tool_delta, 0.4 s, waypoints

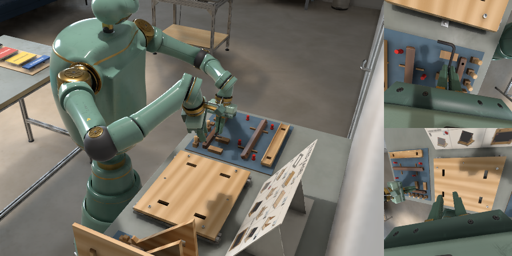R 55 749 1061, 24 94 25, -16 30 -94, 24. L 134 941 1364, -8 98 -16, -91 0 43, 5. Base. Camera 1037, 1 56 83, 100 -2 0

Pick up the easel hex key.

R496410551531496519500 L565481447500542499501 B500500500
